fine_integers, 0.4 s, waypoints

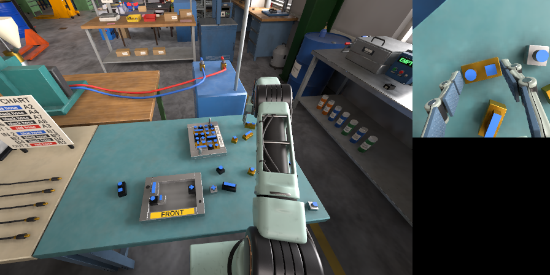R 738 -207 47, 22 -9 -97, -35 -94 1, 63. Base. Camera 0 128 702, 69 -6 -72, -8 -100 0
73793,-20670,4707,30236,-5503,3582,6310,0,0,0

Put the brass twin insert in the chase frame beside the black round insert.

73795,-20676,4721,30231,-5501,3589,3708,11,-11,2
